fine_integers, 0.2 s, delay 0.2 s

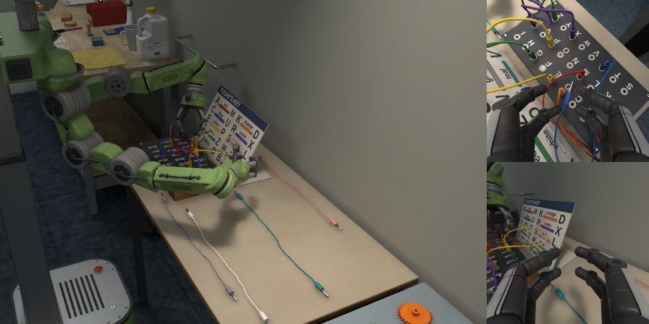R 590 -419 165, 67 69 -26, 72 -70 0, 21, tips 18 -19 146, 18 19 146, -18 19 146, -18 -19 146. L 544 -35 125, -31 -36 -88, -76 65 0, 43, tips 18 19 147, 18 -40 146, -18 -19 147, -18 18 146. Base. Camera -118 -1818 1051, 39 78 -49, 90 -44 1
58983,-41925,16519,-20066,-8433,-15343,2135,1831,-1861,14647,1842,1874,14634,-1842,1876,14647,-1842,-1881,14648,54392,-3488,12456,11266,-24323,2832,4262,1835,1850,14671,1842,-4012,14648,-1842,-1877,14671,-1842,1811,14642,0,0,0

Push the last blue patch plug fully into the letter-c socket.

58985,-41936,16512,-20065,-8433,-15345,2109,1832,-1868,14646,1842,1881,14630,-1842,1914,14661,-1842,-1910,14661,54064,-2965,10939,11076,-24066,2918,4381,1834,1852,14669,1842,-4129,14613,-1842,-1882,14666,-1842,1826,14643,-2,2,0
